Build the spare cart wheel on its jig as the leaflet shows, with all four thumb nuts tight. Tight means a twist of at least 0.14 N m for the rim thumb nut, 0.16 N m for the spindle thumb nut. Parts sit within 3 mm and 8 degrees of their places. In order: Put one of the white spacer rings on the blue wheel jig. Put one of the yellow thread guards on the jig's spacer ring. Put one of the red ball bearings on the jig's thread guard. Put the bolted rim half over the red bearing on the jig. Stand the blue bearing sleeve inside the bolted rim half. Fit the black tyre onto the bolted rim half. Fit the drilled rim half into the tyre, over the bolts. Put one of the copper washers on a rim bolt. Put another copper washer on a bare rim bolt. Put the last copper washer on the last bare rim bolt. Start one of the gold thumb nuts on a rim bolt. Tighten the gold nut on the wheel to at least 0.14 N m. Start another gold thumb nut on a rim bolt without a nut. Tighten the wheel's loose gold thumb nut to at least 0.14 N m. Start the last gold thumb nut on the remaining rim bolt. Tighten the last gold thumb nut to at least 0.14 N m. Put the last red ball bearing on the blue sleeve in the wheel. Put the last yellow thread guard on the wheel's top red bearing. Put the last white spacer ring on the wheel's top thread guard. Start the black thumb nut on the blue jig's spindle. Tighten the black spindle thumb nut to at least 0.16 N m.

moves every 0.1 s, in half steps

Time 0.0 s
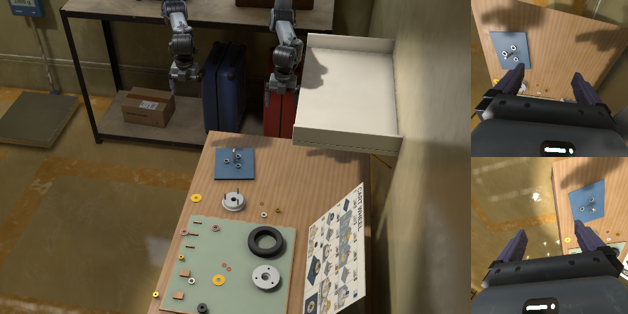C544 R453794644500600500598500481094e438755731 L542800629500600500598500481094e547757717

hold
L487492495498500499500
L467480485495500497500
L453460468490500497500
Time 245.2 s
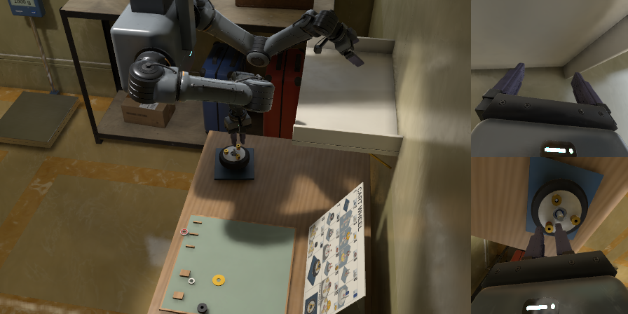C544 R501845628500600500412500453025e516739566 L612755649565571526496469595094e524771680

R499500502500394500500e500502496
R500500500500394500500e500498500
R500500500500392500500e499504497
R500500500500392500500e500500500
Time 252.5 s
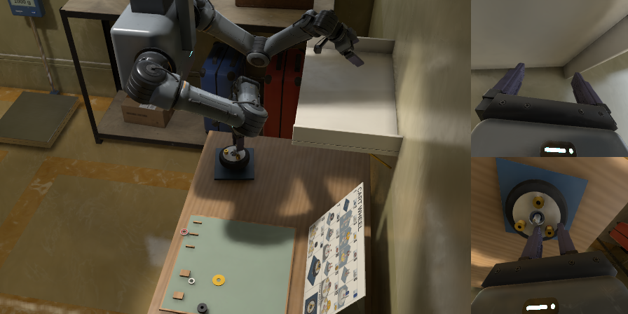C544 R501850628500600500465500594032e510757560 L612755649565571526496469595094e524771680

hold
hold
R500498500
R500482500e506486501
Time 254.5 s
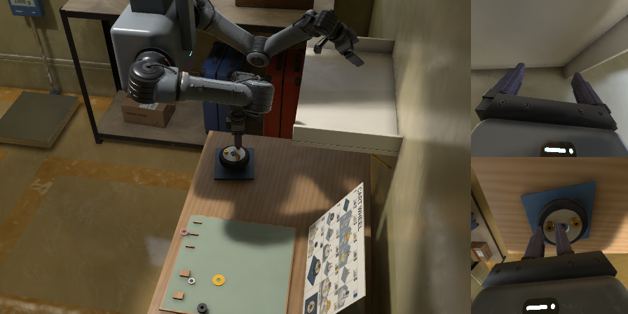C544 R501845628500600500499500400025e516740566 L612755649565571526496469595094e524771680

R500500500500394500500e500500500
R500500500500394500500e500502500
R500500500500394500500e500500500
R500500500500394500500e500500500
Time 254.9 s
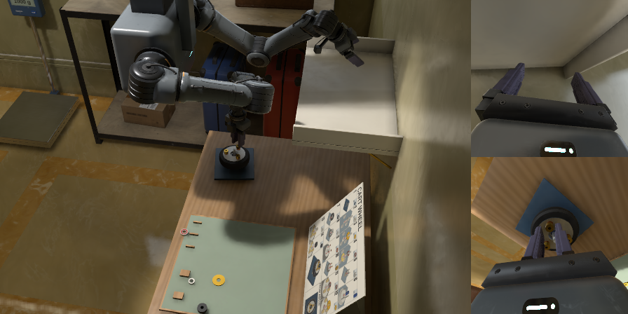C544 R501845628500600500579500438025e516740566 L612755649565571526496469595094e524771680

R500500500500394500500e501494503
R500500500500396500500e501496503
R500500500500394500500e500500500
R500500500500394500500e500500500
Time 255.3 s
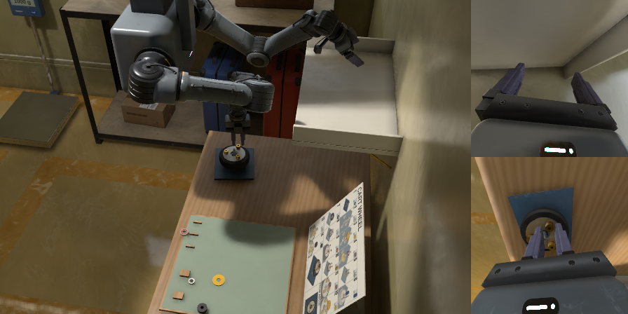C544 R501845628500600500599500515025e516740566 L612755649565571526496469595094e524771680

R500500500500394500500e499504497
R500500500500394500500e500500500
R500500500500396500500e500500500
R500500500500406500500
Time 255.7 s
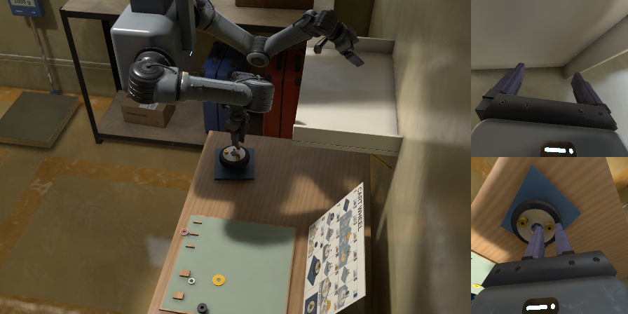C544 R501845628500600500559500581025e516740566 L612755649565571526496469595094e524771680

R500502500499422502500
R500510500499454502500
R500520500500484500500
R500522500
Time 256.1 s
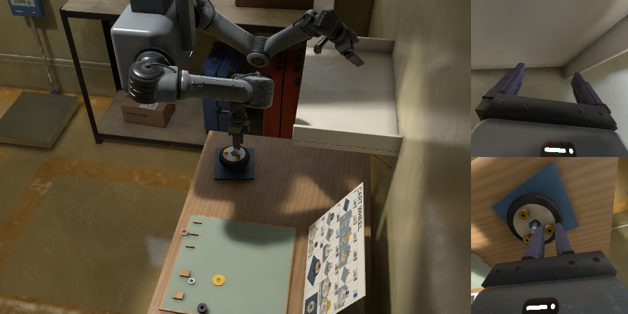C544 R501848628500600500533500594025e516738568 L612755649565571526496469595094e524771680

R500518500
hold
R500502500
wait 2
R500500500500500500475
hold
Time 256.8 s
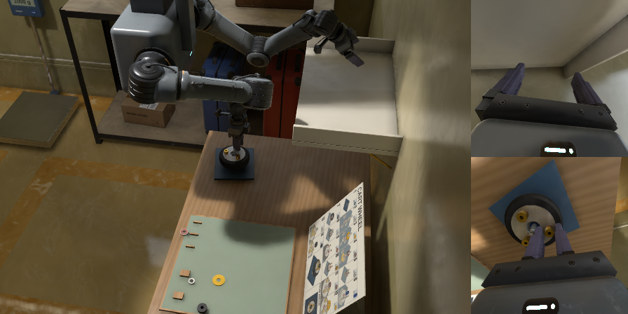C544 R501850628500600500533500594025e516739569 L612755649565571526496469595094e524771680

hold
hold
hold
hold
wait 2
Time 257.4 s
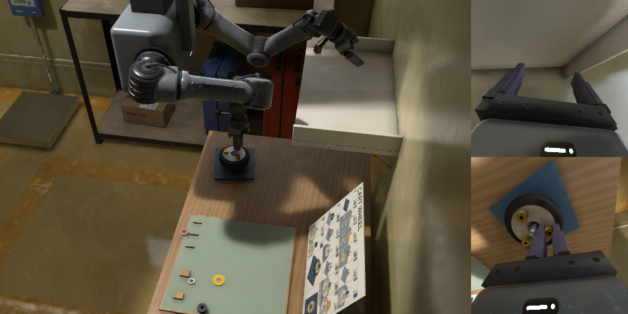C544 R501850628500600500533500594016e516739569 L612755649565571526496469595094e524771680

R500500500500504500500
R500502500500516500500
R500502500500536500500
R500502500500566500500
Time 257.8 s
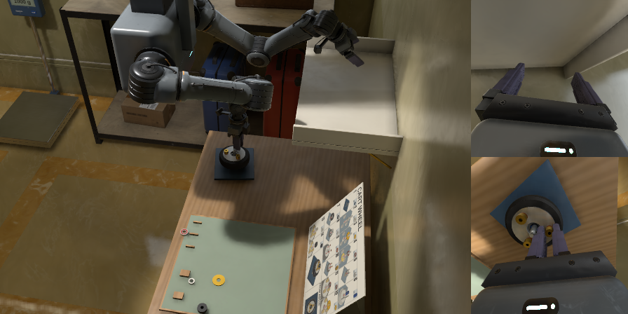C544 R501850628500600500546500589016e516741568 L612755649565571526496469595094e524771680

R500502500500590500500
R500502500500600500500
R500502500500604500500
R500502500500604500500
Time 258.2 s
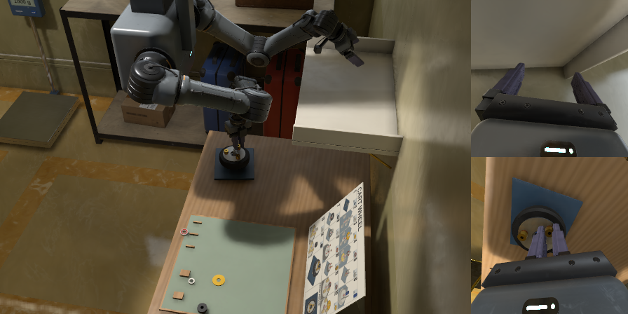C544 R501850628500600500594500535016e514748564 L612755649565571526496469595094e524771680

R500502500500604500500
R500502500500604500500e490528485
R500502500500604500500e493516492
R500502500500604500500e497506496
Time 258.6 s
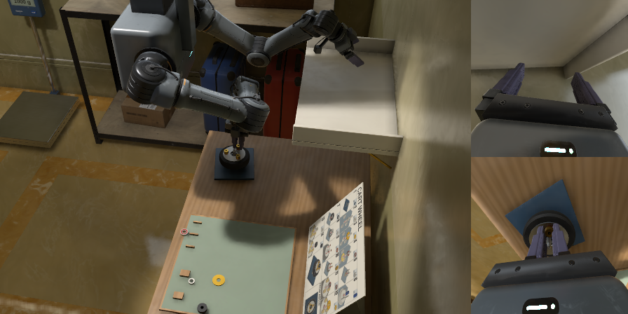C544 R501850628500600500591500458016e512754561 L612755649565571526496469595094e524771680

R500502500501604498500e498504499
R500502500501602498500e502498501
R500502500500602500500e500498500
R500502500500604500500e499500502
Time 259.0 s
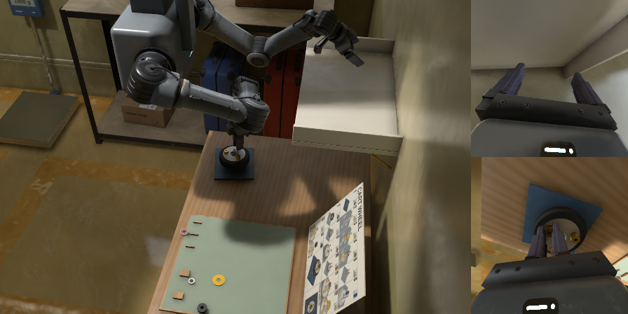C544 R501850628500600500535500406016e512754561 L612755649565571526496469595094e524771680

R500502500500604500500e498504499
R500502500500602500500e500502500
R500502500500602500500e502498501
R500502500500604500500e500500500
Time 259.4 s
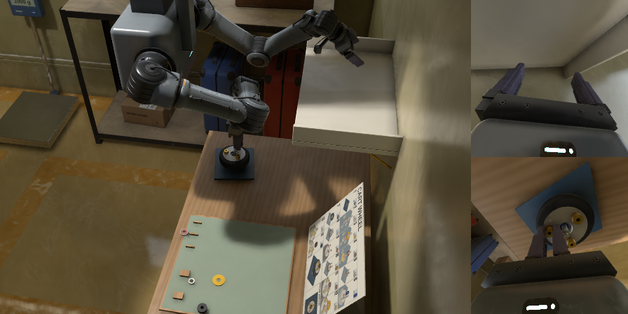C544 R501850628500600500458500409016e512754561 L612755649565571526496469595094e524771680

R500502500500604500500e500498500
R500502500500604500500e497504496
R500502500500604500500e501500498
R500502500500602500500e501500498
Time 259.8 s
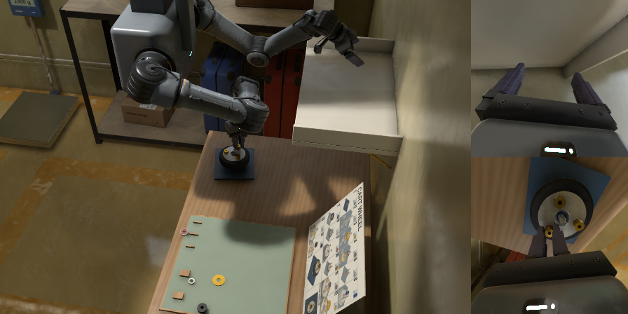C544 R501850628500600500406500467016e511754561 L612755649565571526496469595094e524771680

R500500500500602500500e500500500
R498500499500604500500e498504499
R500500500500602500500e498502499
R500500500500602500500e502496501
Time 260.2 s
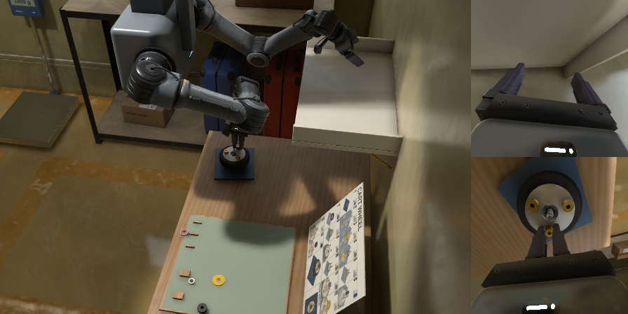C544 R501850628500600500410500543016e511755561 L612755649565571526496469595094e524771680

R500502500500602500500e500500500
R500500500500592500500
R500500500500578500500
R500500500500546500500
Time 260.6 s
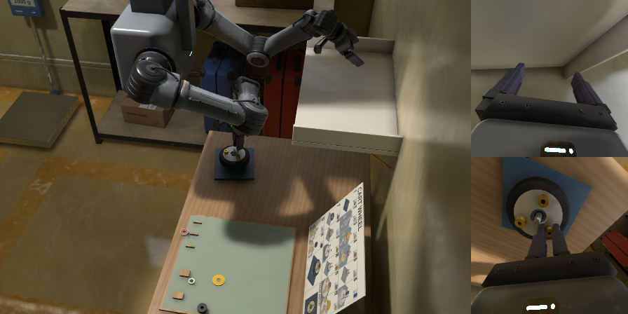C544 R501850628500600500459500591016e510757560 L612755649565571526496469595094e524771680

hold
hold
R500500500500500500515
R500500500500500500508
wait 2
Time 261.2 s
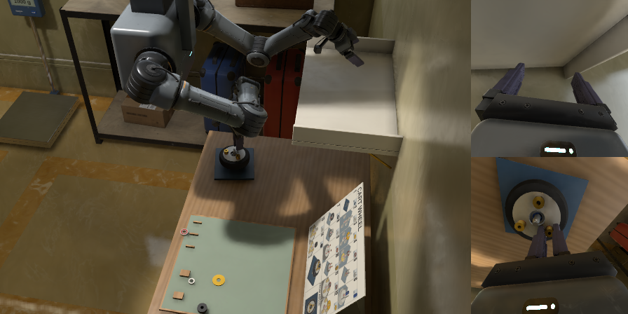C544 R501850628500600500465500594016e510758560 L612755649565571526496469595094e524771680

hold
hold
R499498502
R499482502e509484500
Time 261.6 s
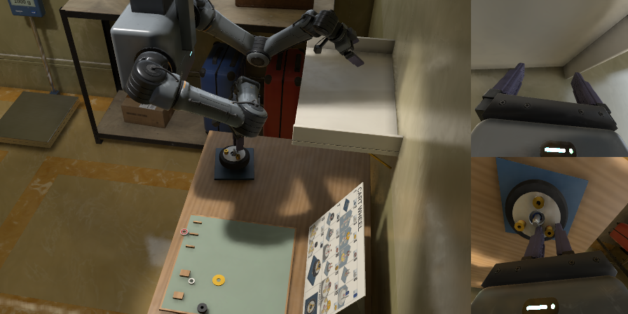C544 R501849628500600500465500594024e510758560 L612755649565571526496469595094e524771680

R500466500500492500500e519460503
R503474499500456500500e521450511
R500492500500416500500e518454514
R497500501500398500500e514462516
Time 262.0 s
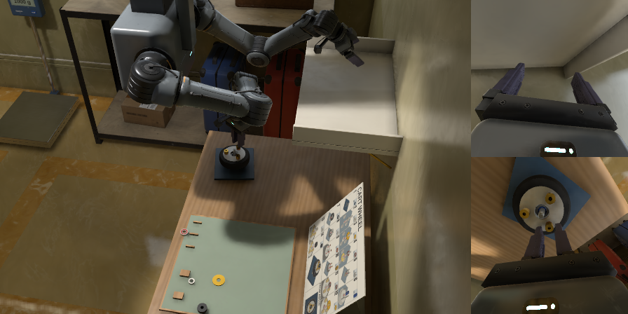C544 R501845628500600500436500577024e514749562 L612755649565571526496469595094e524771680

R500500500500394500500
R500498500500394500500e507476508
R501498498500394500500
R500500500500394500500
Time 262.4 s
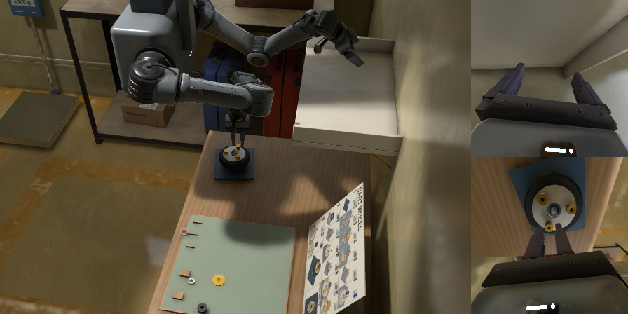C544 R501845628500600500400500496024e516742564 L612755649565571526496469595094e524771680

R500500500500394500500e503484511
R500500500500394500500e501496503
R500500500500396500500e499504497
R500500500500396500500e500500500
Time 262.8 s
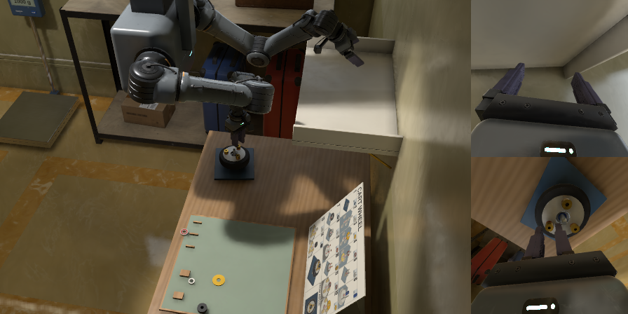C544 R501845628500600500434500425024e516740566 L612755649565571526496469595094e524771680

R500500500500394500500e499504497
R500500500500394500500e500502500
R500500500500394500500e500500500
R500500500500394500500e501494503
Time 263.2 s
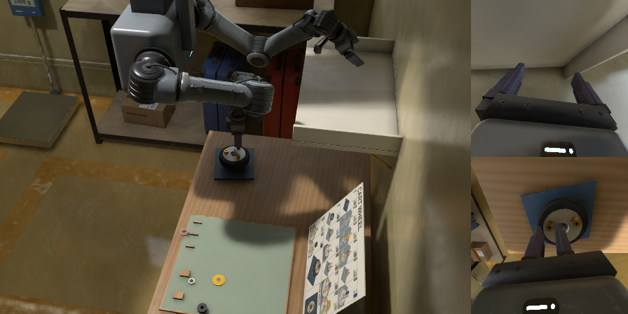C544 R501845628500600500509500400024e516740566 L612755649565571526496469595094e524771680

R500500500500394500500e501496503
R500500500500394500500e500502500
R500500500500394500500e500498500
R500500500500394500500e499502497
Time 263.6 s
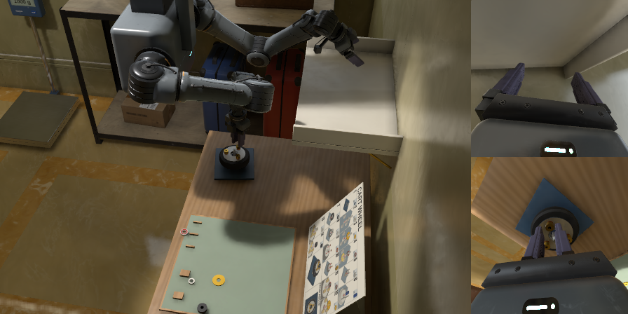C544 R501845628500600500579500438024e516740566 L612755649565571526496469595094e524771680

R502500501500394500500e500500500
R500500500500396500500e501500498
R500500500500396500500e500502496
R500500500500394500500e500498500
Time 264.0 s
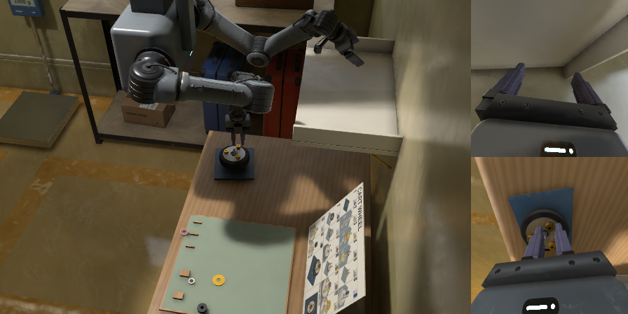C544 R501845628500600500600500503024e516740566 L612755649565571526496469595094e524771680

R500500500500394500500e500502496
R500500500500394500500e501500498
R500500500500396500500e500500500
R500500500500406500500
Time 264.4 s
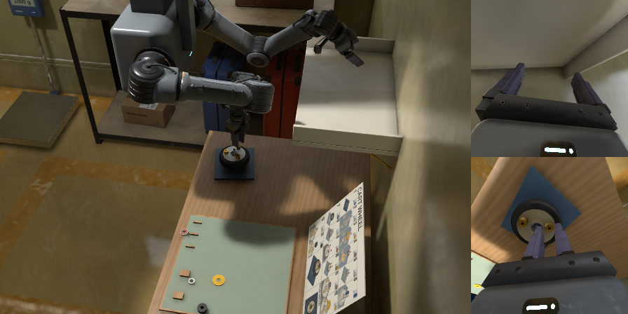C544 R501845628500600500560500580024e516740566 L612755649565571526496469595094e524771680

R500502500499422502500
R500512500500454500500
R500522500500484500500
R498522499
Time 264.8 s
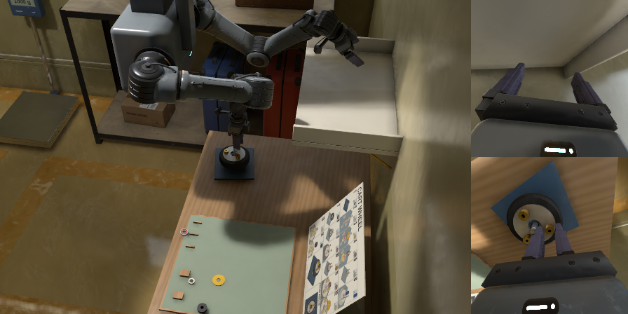C544 R501848628500600500534500594024e516738568 L612755649565571526496469595094e524771680

R500518500
R502510501
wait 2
R498500499500500500475
hold
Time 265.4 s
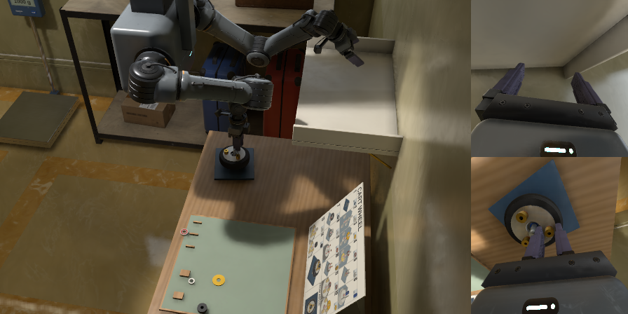C544 R501850628500600500534500594024e516740569 L612755649565571526496469595094e524771680

hold
hold
hold
hold
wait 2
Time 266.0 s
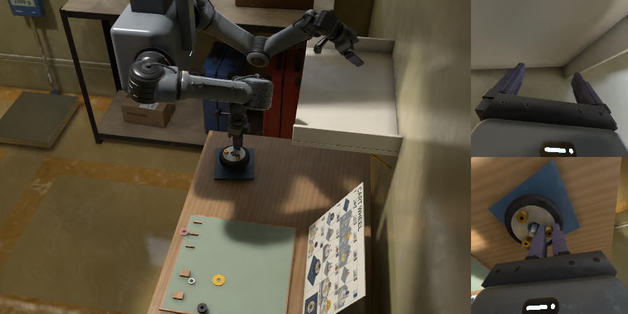C544 R501850628500600500534500594016e516740569 L612755649565571526496469595094e524771680

R500500500500504500500
R500500500500516500500
R500502500500534500500
R500502500500564500500
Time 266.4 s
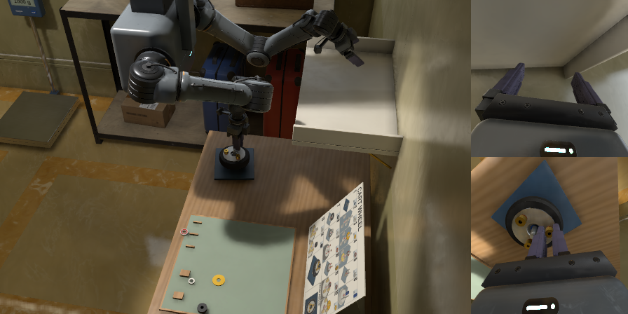C544 R501850628500600500552500586016e516741568 L612755649565571526496469595094e524771680

R500502500500592500500
R500502500500602500500
R500502500500602500500
R500502500500604500500
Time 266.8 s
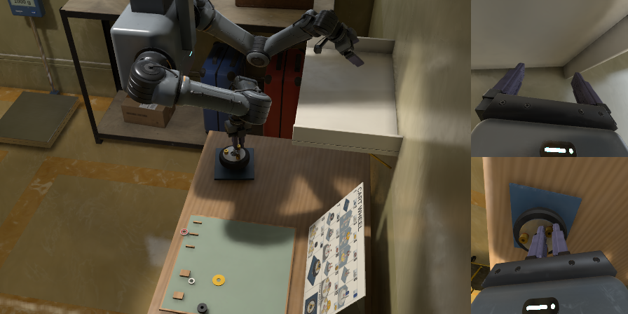C544 R501850628500600500597500525016e514749564 L612755649565571526496469595094e524771680

R498502499500604500500
R498502499500602500500e490526485
R498502499500602500500e495514493
R498502499500604500500e500500500
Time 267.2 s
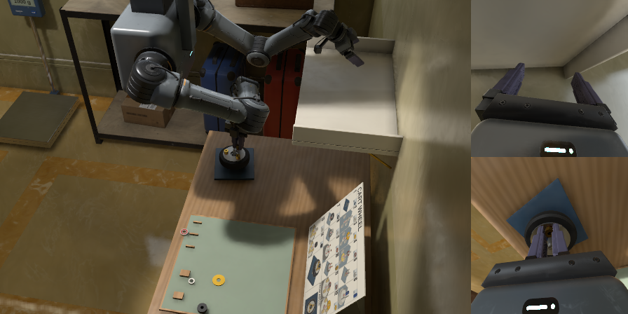C544 R501850628500600500586500449016e511754561 L612755649565571526496469595094e524771680

R498502499500604500500
R498502499500604500500e500502500
R498502499500604500500e502496501
R498502499500602500500e501498503
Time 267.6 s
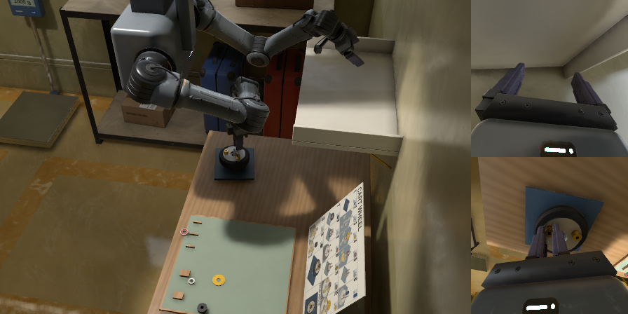C544 R501850628500600500524500403016e511754561 L612755649565571526496469595094e524771680

R498502499500602500500e501496503
R498502499499602502500e500502500
R500502500499604502500e500502500
R497500501500604500500e498504499
